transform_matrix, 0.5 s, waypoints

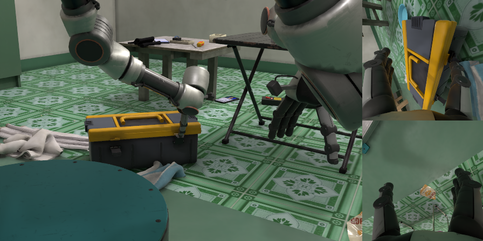R 514 -42 313, 0 0 -100, 0 100 0, 126, tips 0 -75 145, 23 74 147, 0 74 147, -23 74 147. L 533 593 192, 12 75 -65, -11 -64 -76, 126, tips 0 71 147, 23 -74 147, 0 -74 147, -23 -74 147. Camera -34 -608 589, 41 86 -30, 90 -43 2
right matrix: -1.000 0.000 0.001 0.514 0.000 1.000 0.001 -0.042 -0.001 0.001 -1.000 0.313; gripper: 0.126; thumb: 0.000 -0.075 0.145; index: 0.023 0.074 0.147; middle: 0.000 0.074 0.147; ring: -0.023 0.074 0.147
left matrix: 0.987 -0.111 0.119 0.533 -0.163 -0.643 0.748 0.593 -0.006 -0.758 -0.652 0.192; gripper: 0.126; thumb: 0.000 0.071 0.147; index: 0.023 -0.074 0.147; middle: 0.000 -0.074 0.147; ring: -0.023 -0.074 0.147

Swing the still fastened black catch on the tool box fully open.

right matrix: -1.000 -0.001 0.000 0.514 -0.001 1.000 0.000 -0.041 0.000 0.000 -1.000 0.313
left matrix: 0.987 -0.119 0.112 0.532 -0.163 -0.695 0.700 0.594 -0.005 -0.709 -0.705 0.156; thumb: 0.000 0.080 0.143
